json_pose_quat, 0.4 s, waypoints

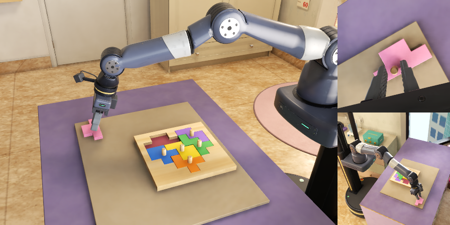R 795 -166 43, 33 -7 -94, -22 -98 0, 26. Base. Camera 868 702 621, -30 -79 -54, -94 35 0
{"arm": {"position": [0.795, -0.166, 0.043], "rotation": [0.018, 0.979, -0.108, 0.172], "gripper": 0.026}, "base": [0.000, 0.000, 0.000]}

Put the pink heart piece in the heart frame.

{"arm": {"position": [0.795, -0.166, 0.036], "rotation": [0.018, 0.979, -0.108, 0.173], "gripper": 0.000}}
